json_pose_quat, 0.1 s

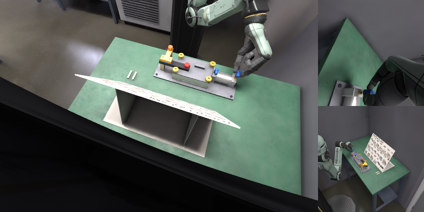R 468 313 912, 48 -24 -85, 49 87 3, 2, tips 21 40 148, 22 69 150, 8 54 76, -13 51 68. Base. Camera 914 135 1405, -37 -14 -92, -33 94 -1
{"arm": {"position": [0.468, 0.313, 0.912], "rotation": [0.271, 0.247, 0.929, -0.056], "gripper": 0.002, "thumb": [0.021, 0.040, 0.148], "index": [0.022, 0.069, 0.150], "middle": [0.008, 0.054, 0.076], "ring": [-0.013, 0.051, 0.068]}, "base": [0.000, 0.000, 0.000]}

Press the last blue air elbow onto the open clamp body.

{"arm": {"position": [0.468, 0.312, 0.908], "rotation": [0.272, 0.226, 0.934, -0.050], "gripper": 0.000, "thumb": [0.022, 0.051, 0.145], "index": [0.024, 0.059, 0.146], "middle": [0.008, 0.053, 0.076], "ring": [-0.013, 0.051, 0.067]}}
